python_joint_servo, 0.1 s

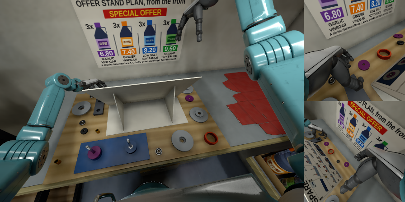R joints 94 23 -32 56 63 -111 9, 579 -231 361, -33 15 -93, 90 34 -26, 96, tips 15 -12 123, 21 106 124, 4 106 125. L joints 49 20 -18 66 54 -68 5, 628 186 66, -10 -46 -88, -98 19 1, 42, tips 15 -8 117, 15 -86 118, 6 -44 74. Torso joints 352. Base. Camera 130 -13 525, 65 -11 -75, -16 -99 0
right.servo_j([1.644, 0.403, -0.567, 0.969, 1.098, -1.935, 0.159])
right.gripper.move(0.096)
right.move_thumb(0.015, -0.012, 0.123)
right.move_index(0.021, 0.106, 0.124)
right.move_middle(0.004, 0.106, 0.125)
left.servo_j([0.862, 0.341, -0.312, 1.149, 0.938, -1.195, 0.079])
left.gripper.move(0.042)
left.move_thumb(0.015, -0.008, 0.117)
left.move_index(0.015, -0.086, 0.118)
left.move_middle(0.006, -0.044, 0.074)
torso.move(0.352)
base.move(0.000, 0.000, 0.000)

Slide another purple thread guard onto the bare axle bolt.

right.servo_j([1.644, 0.403, -0.566, 0.971, 1.099, -1.936, 0.161])
left.servo_j([0.934, 0.282, -0.327, 1.001, 0.910, -1.125, 0.049])
